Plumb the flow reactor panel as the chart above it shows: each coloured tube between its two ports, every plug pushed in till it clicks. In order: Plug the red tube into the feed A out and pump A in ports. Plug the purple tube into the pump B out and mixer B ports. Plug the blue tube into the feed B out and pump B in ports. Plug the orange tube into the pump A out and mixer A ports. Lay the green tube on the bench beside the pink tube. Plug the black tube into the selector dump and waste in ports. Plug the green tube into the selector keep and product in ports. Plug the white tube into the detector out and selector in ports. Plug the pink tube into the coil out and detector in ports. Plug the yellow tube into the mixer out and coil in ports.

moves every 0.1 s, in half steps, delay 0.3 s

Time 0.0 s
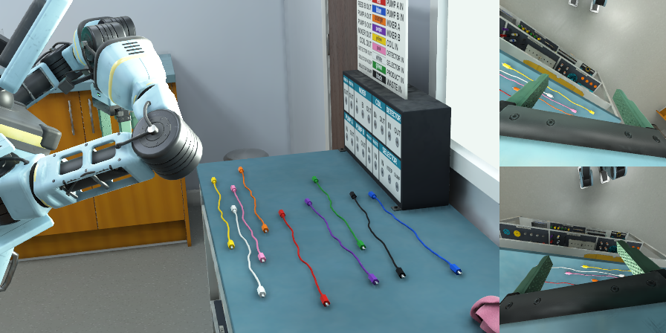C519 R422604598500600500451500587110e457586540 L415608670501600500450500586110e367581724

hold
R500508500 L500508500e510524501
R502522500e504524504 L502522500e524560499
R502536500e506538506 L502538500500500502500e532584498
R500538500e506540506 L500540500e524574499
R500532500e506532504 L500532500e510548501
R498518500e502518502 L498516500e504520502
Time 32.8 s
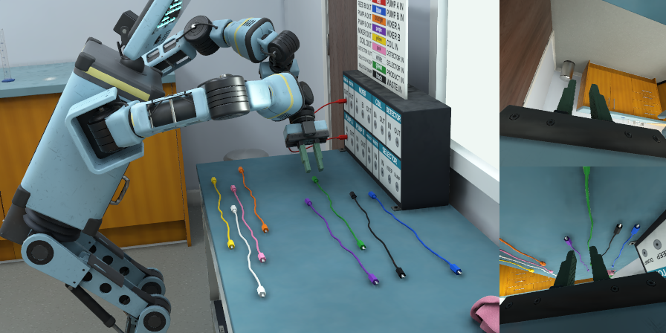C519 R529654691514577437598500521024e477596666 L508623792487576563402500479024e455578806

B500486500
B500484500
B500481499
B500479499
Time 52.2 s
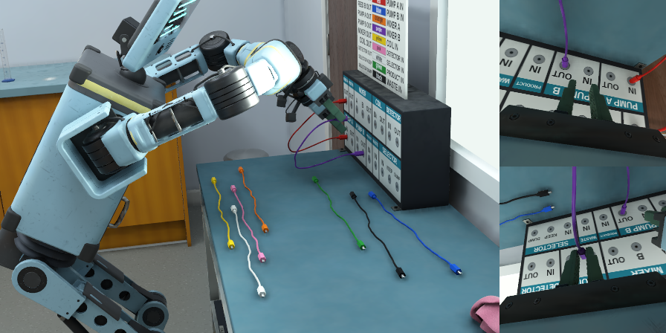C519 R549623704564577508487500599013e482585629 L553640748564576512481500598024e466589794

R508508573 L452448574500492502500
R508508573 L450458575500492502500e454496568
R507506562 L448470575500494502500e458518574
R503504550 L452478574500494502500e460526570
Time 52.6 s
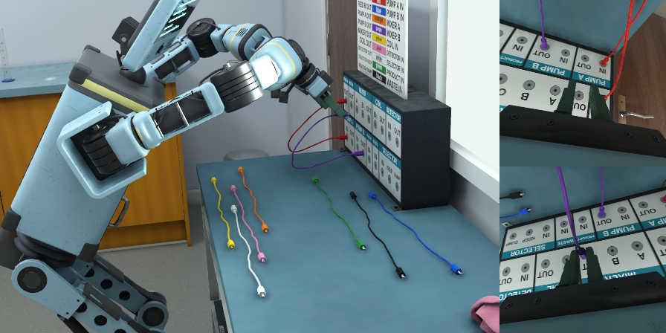C519 R551624720564577509487500599013e484585644 L543626763563576515477500597024e456580808

R502502534 L463486556
R503502520 L478494533
R504500508 L491496514
L498500504
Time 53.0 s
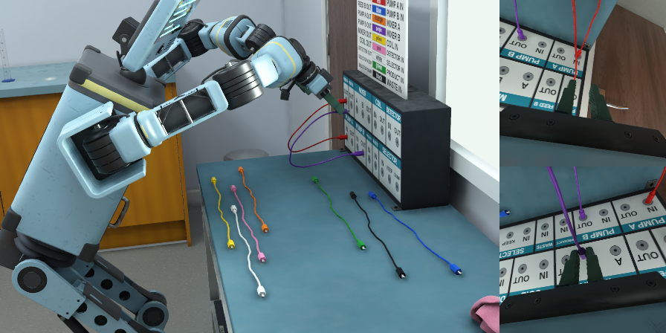C519 R553625733564576509487500599013e484588659 L532619780562577518472501596024e446582824

L500500500500498500500
L500500500
hold
R502502500
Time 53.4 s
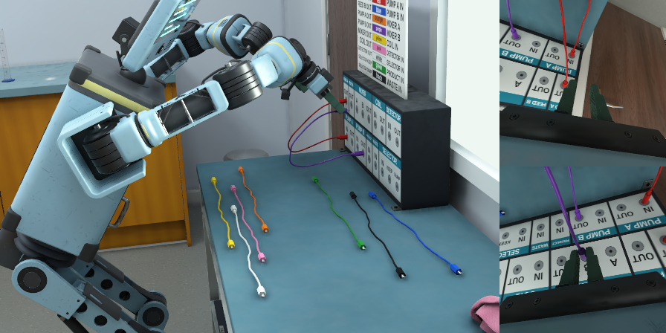C519 R553625735564576509486500599013e484588662 L530619782562577518472500596024e443583828

R514510501500498502500
R528520501
R536520502
R534512504
R526504503
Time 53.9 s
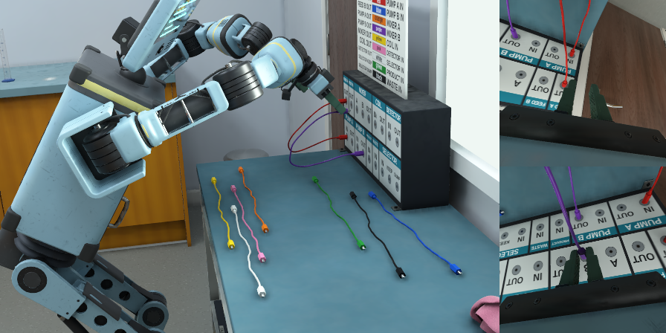C519 R555626735563577509486500599013e485589662 L530619782562577518471500596024e443583828

R518502501
R516500503
R518500501
R520500501
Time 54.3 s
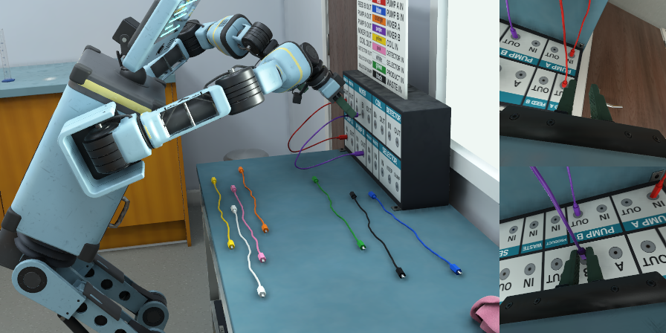C519 R562629736563577510486500599013e485593667 L530619782562577518471500596024e443583828

R522502501
R520502501
hold
hold
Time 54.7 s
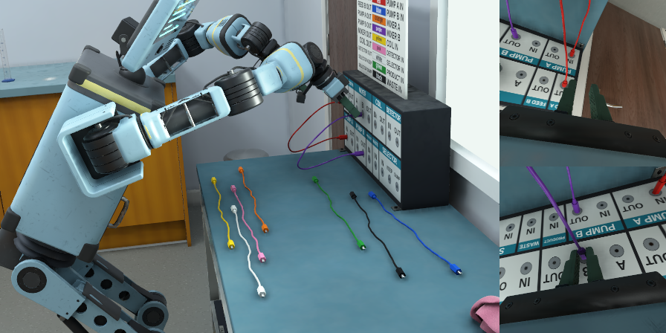C519 R564628736562577510485500599013e485594670 L530618782562576518471500596024e443583828

hold
R506502500
R498500498
R496500500
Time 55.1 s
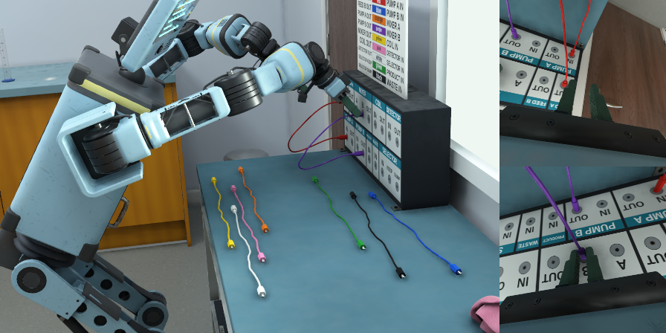C519 R565628736562578509486500599013e484595671 L529618782562576518471500596024e443583828

hold
hold
R498500500500500500514
R496500500500500500511
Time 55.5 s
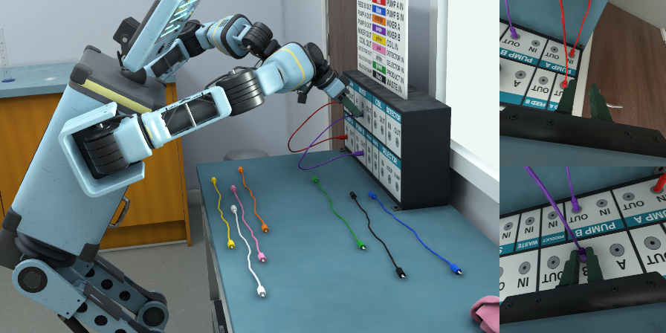C519 R565628736564577510485499599013e485594669 L530619782562577518471500596024e443583828

hold
hold
hold
hold
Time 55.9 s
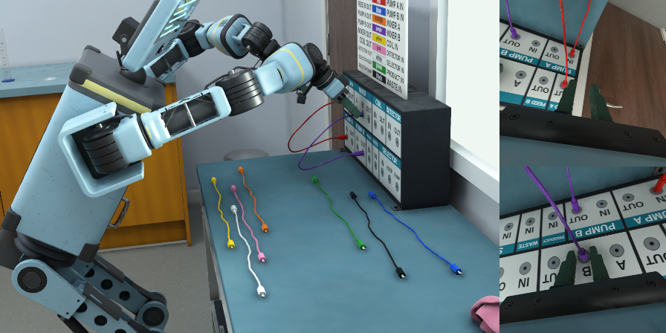C519 R564629736564577510485499599024e485594669 L530619782562577518471500596024e443583828

R494490498 L502500498500496500500
R486480493500502500500 L504500496502492500500
R483472475500510500500 L506502492502486500500
R486470453500518500500 L509502488500480500500
R495482434500528500500 L509502486500474500500
R504498422498536500500 L511504487500472500500
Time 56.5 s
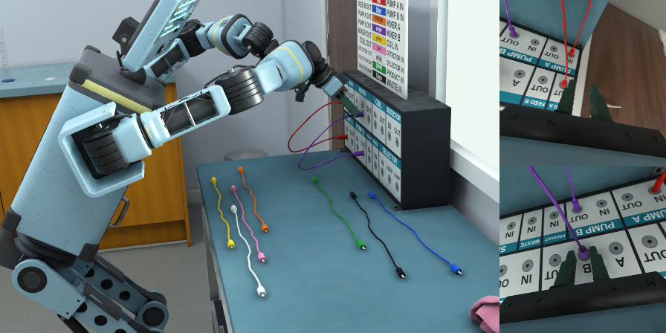C519 R563626735564577509486499599024e485592668 L530619782561577520468500595024e444582826

R506520418498538500500 L513504487500472500500
R504536420500538500500 L511504487500472500500
R502544422500538500500 L509502484502472500500
R502544424500538500500 L511502485502472500500
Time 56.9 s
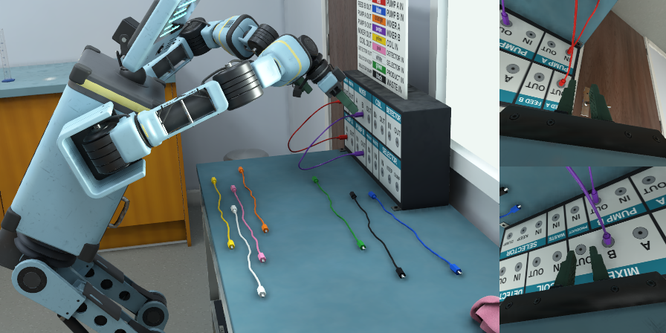C519 R561623722564577496506500600024e484588660 L532619779556577531452500588024e450580819

R502544424500536500500 L511502487500474500500
R502544422498538502500 L511504487500474500500
R502544424498538502500e503512484 L509504484502472498500
R502544424500538500500 L509502484502472498500
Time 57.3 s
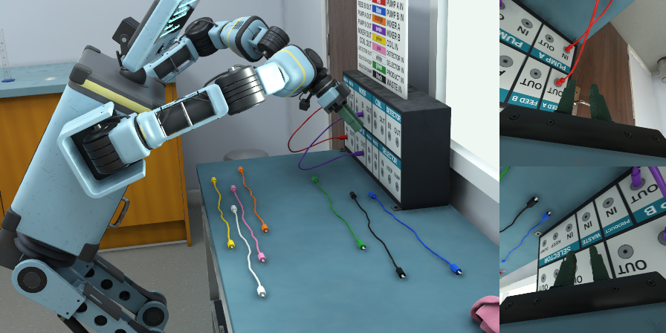C519 R562632704561576478535499594024e486590654 L535620776548577543434499575024e456580808

R500542424500538500500 L509502484500472500500
R500544424500538500500 L509502484500474500500
R500544428498536500500 L509504486500476500500
R500538432498532500500 L509502488500480500500
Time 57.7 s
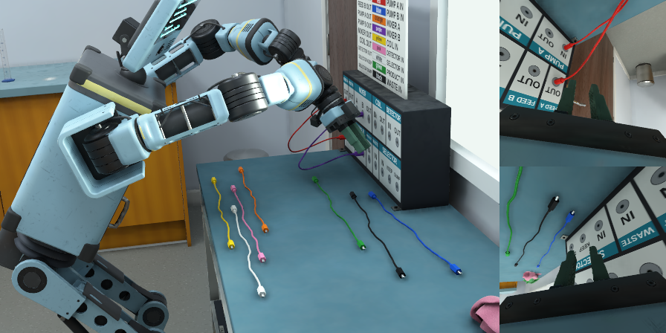C519 R562642687551577461560500580024e487593649 L537621773538576552420500559024e461580798

R499528450500524500500 L504500492500486500500
R500518470500516500500 L502500494502492500500
R499508486500508500500
hold
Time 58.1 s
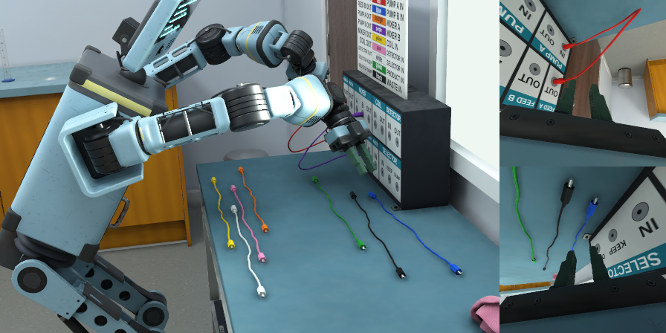C519 R562651671539576448580500560024e489599645 L539621770527577558410499543024e465583787

hold
hold
hold
B500498500
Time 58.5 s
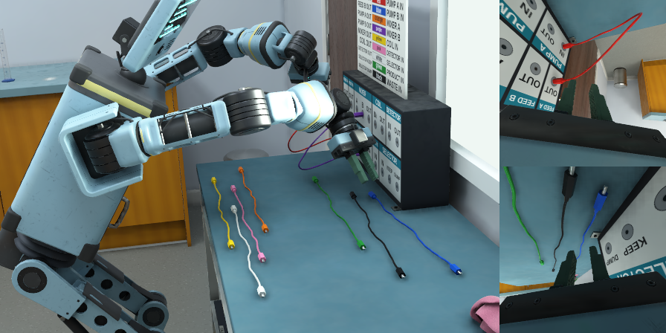C519 R562653667534577446584500554024e489600644 L539621769525576560408499540024e466583785

B500495500
B500491500
B500488500
B500485500
B500482500
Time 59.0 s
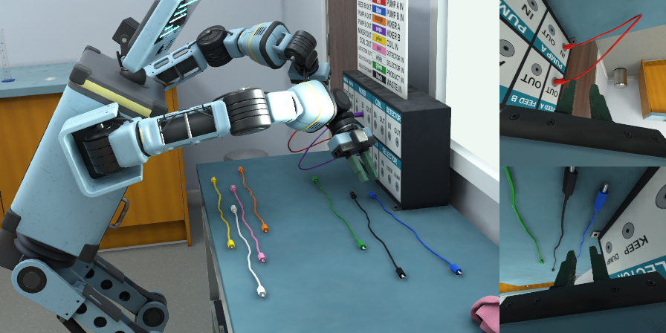C519 R562653666535577446584500554024e489600643 L539621768525576559408499540024e466583784

B500479500
B500476500
B500473500
B500470500
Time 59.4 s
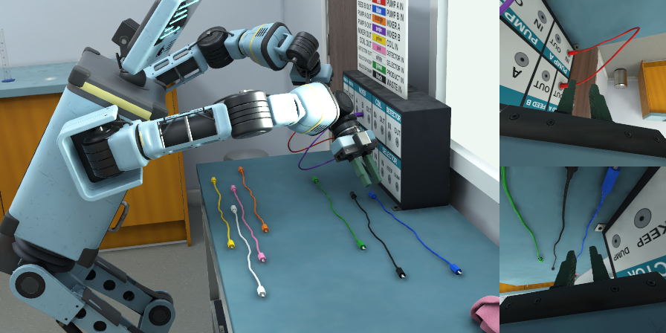C519 R563653659535577446584500554024e490600637 L540621761525576559408499540024e467583777

B500469500
B500467500
B500465501
B500464501
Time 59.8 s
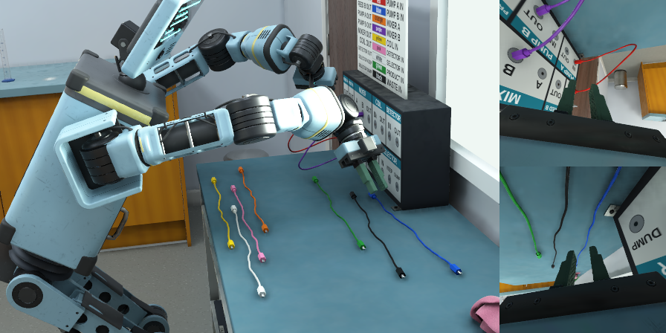C519 R565653646535577446584500554024e491600625 L542621748525576559408499540024e468583766

B500463500
B501463500
B501462500
B500462500
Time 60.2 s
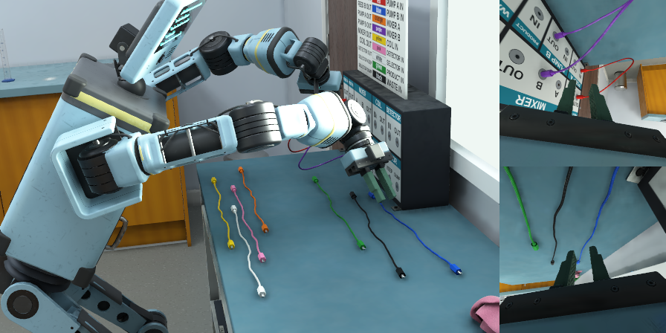C519 R567653631535577446584500554024e494600610 L544621733525576560408499540024e470583751

B500462500
B500463500
B500464500
B500465500
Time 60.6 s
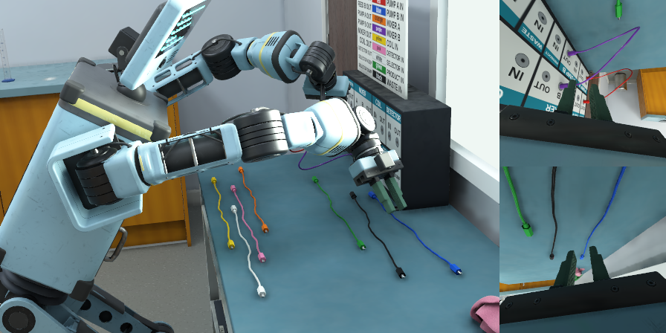C519 R570653614535577446584500554024e496600594 L547622716525576560408499540024e473583734

B500466500
B500468500
B500470501
B500473501
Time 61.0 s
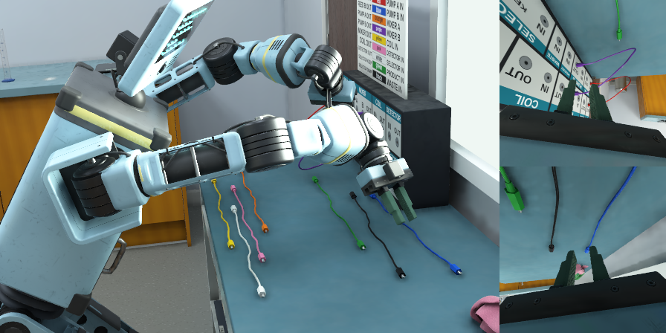C519 R572653598535577446584500554024e498600577 L549621700525576560408499540024e475583718

B500476500
R500500502 B500478500
B500480500
B500483500
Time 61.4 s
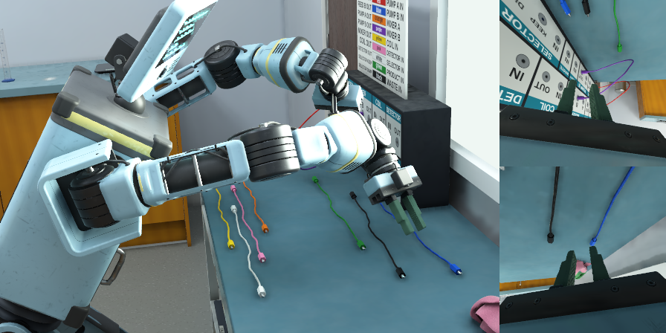C519 R574653586535577446584500554024e500600564 L550621688525576560408499540024e477583705

B500487500
B500491500
B500494500
hold
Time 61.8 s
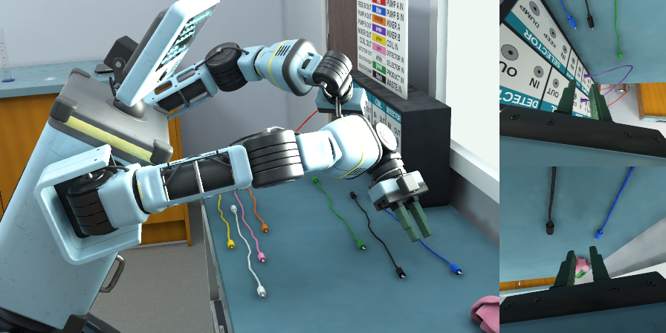C519 R575653577535577446584500554024e501600556 L552621679525576560408499540024e478583696

hold
hold
hold
hold
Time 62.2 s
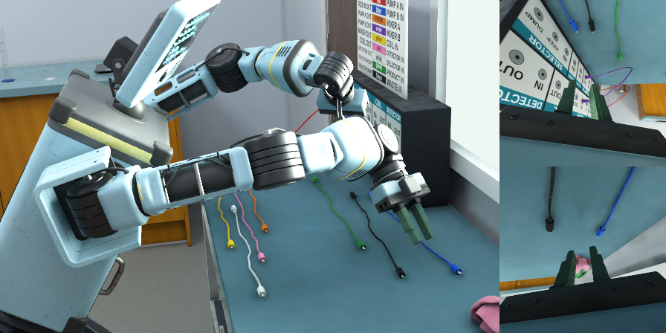C519 R575653575535577446584500554024e502600553 L552621677525576560408499540024e478583693

R504500498 L504512498
R510500501 L510528501
R516502501 L518552501
R522502501 L524570499
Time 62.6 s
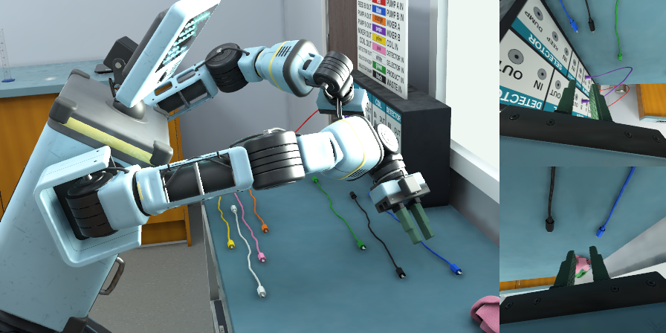C519 R575653576535577446584500554024e502600553 L552622678525576560408499540024e478583693

R526502499 L528580499
R528502499 L528582499
R526502501 L526578499498502498500
R522500499 L524568499
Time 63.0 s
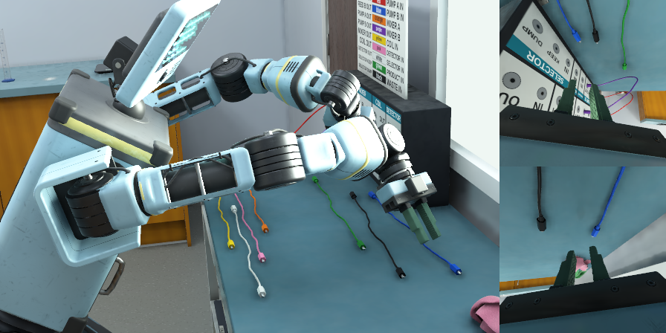C519 R579653576535577446584500554024e502602556 L556634678525576560408499540024e481589692

R516500499500502500500 L516550499
R512500499 L510530499
R506500500 L504512500
hold
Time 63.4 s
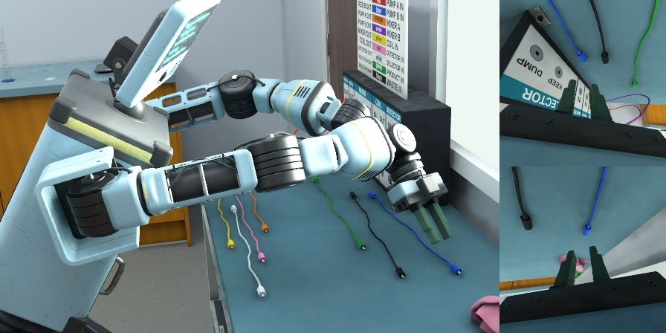C519 R585653575535577446584500554024e503605561 L562651678526577559408500540024e484600688

hold
hold
L506514508500498500510
L511530517
L515546523500498500500
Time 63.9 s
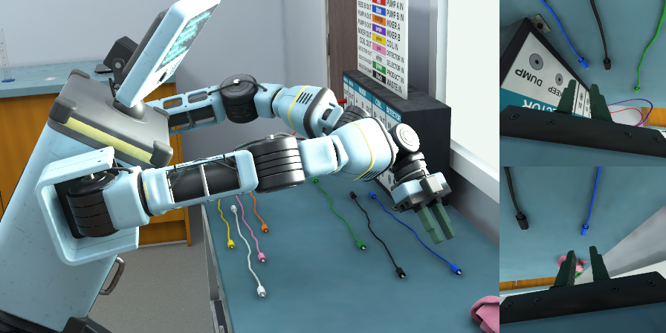C519 R586654575534577446584500554024e503606564 L563653677526577559409500540024e485602687

L517552525
L513546519
L506536508
L502526502
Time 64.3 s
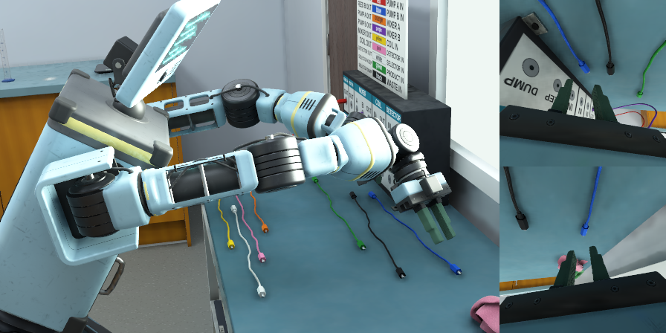C519 R586654575534577446584500554024e503606564 L565659681525577559408500539034e486606687

L500516500
L500508500
hold
L500500500
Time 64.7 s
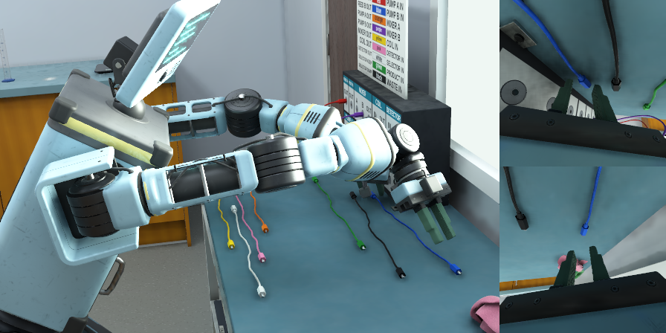C519 R586654575534577446584500554024e503606564 L567667683525577559408500539034e486612686

L500500500500500500466
L500500500
hold
hold
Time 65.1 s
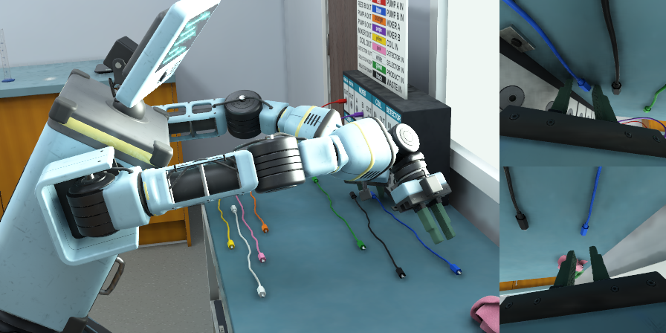C519 R586653575534577446584500554024e503606564 L567669683525577559408500539034e486612687

hold
hold
hold
hold
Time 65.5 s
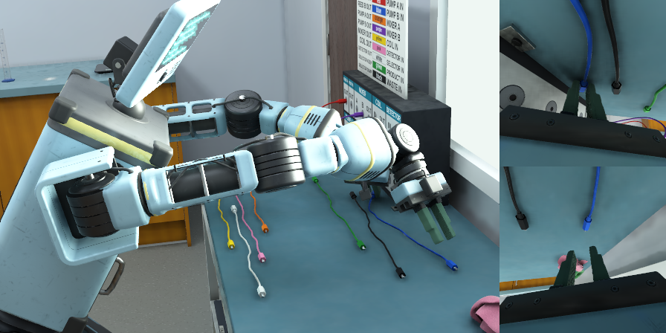C519 R586654575534577446584500554024e503606564 L567668683525576559408500539013e486612686

R506514502500500500505
R514530505
R518546507
R520550505
R514546503
R508534502
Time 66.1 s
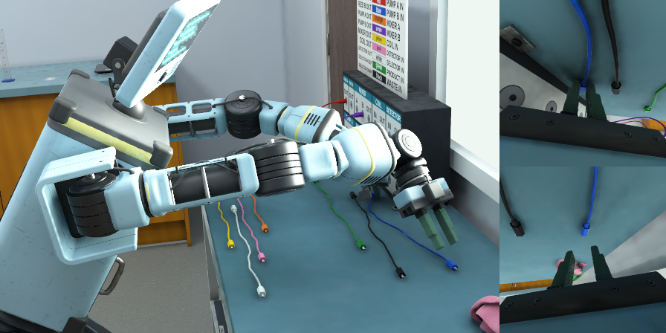C519 R588658576534577446584500554029e503609567 L567668683525576559408500539013e486612686

R504524502500498500500
R502516500
R500506500
hold
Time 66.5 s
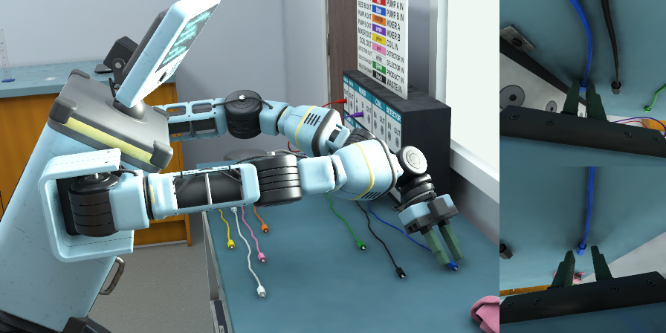C519 R591667577535577446584500554029e502618574 L567668683525577559408500539013e486612686

hold
hold
R500502500500500500471
hold
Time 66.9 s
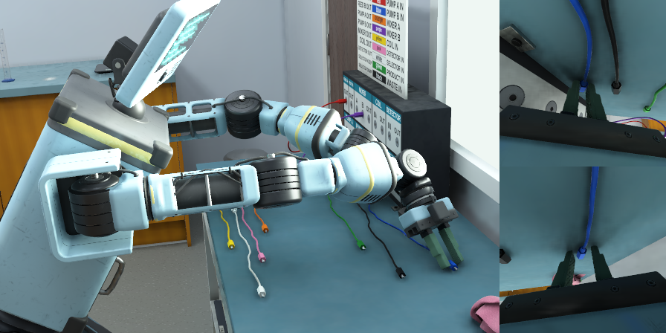C519 R591668577535577446584500554029e502619574 L567668683525576559408500539013e486612686

hold
hold
hold
hold
hold
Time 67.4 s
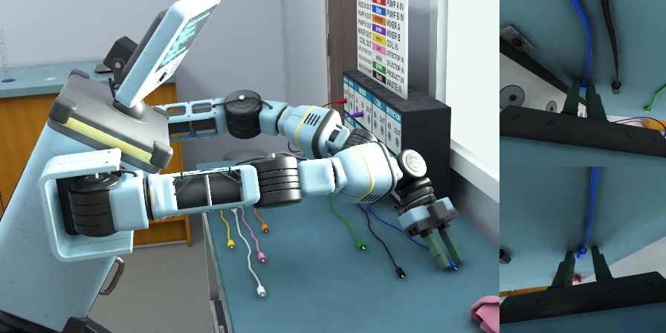C519 R591668577535576446584500554029e502619574 L567668683525576559408500539013e486612686

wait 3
R500492500 L500494500
R498476502 L500484498
R492454506500494500500 L498468496500502500500
R483442509500488500500 L494458492500506500500
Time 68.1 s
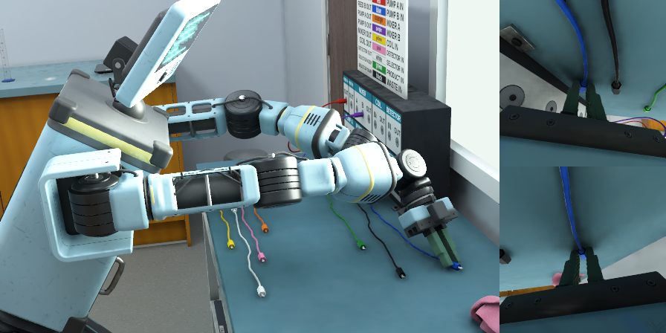C519 R591668577535576446584500554013e502619574 L567668683525577559408500539013e486612686

R475432515500484500500 L489448489500510500500
R465426526500480500500 L479436485500516500500
R456422542500476500500 L473428487498522500500
R451432559500474502500 L468430502498524502500
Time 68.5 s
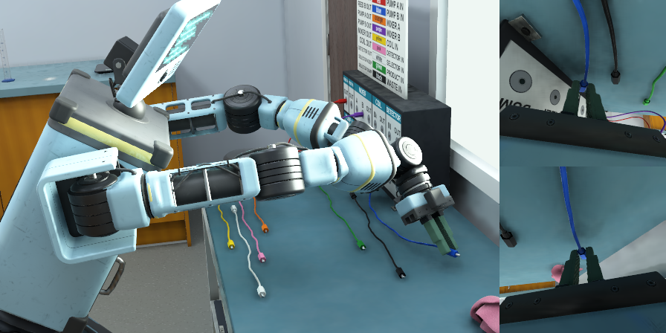C519 R589659578538576448581500558013e503610567 L566662682527576559409500541013e486608688

R448444573500472502500 L465436520500524502500
R448452581502472500500 L464440538500524500500
R450454583502474500500 L461444550500524500500
R447452585500472502500 L461446554500526502500
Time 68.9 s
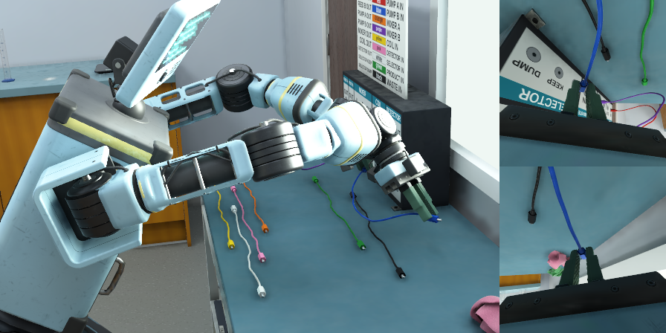C519 R579644587546576455570500572013e501596557 L560647680535577554416500555013e482596699

R447452585500472502500 L461446556500526502500
R447454585500472500500 L461446554498524502500
R448454583500474500500 L461448552498524502500e436476569
R450456579500474502500 L465452548500522500500e441486561
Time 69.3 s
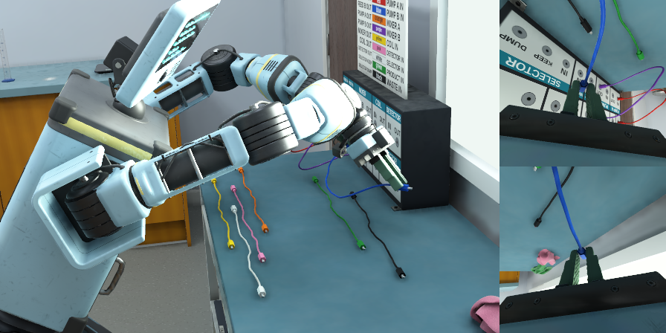C519 R567633605555577466553500585013e498588559 L552634690545576546429500570013e472587718

R456462568500478502500 L470460538500518500500e455506552
R469474548500484500500 L481476525500512500500e472514537
R482484529502490500500 L491486516500506500500e487512519
L498494506
